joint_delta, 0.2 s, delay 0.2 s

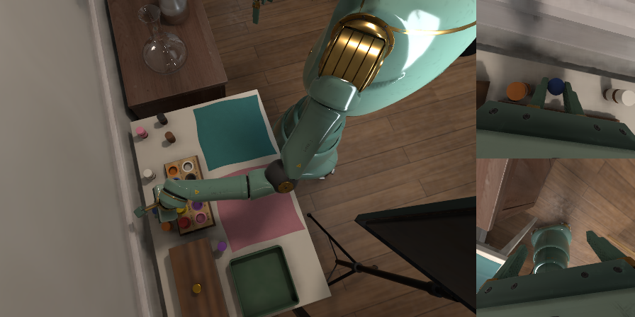R joints 89 33 -110 111 -126 84 -124, 391 -128 961, 0 0 -100, 0 -100 0, 110. L joints -1 39 30 73 49 -71 32, 351 699 866, 35 36 -86, 71 -71 0, 28. Torso joints 423. Base. Camera 81 637 1738, 13 -25 -96, -88 -48 0

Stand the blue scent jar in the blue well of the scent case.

L498501502505502495503491 B500500500
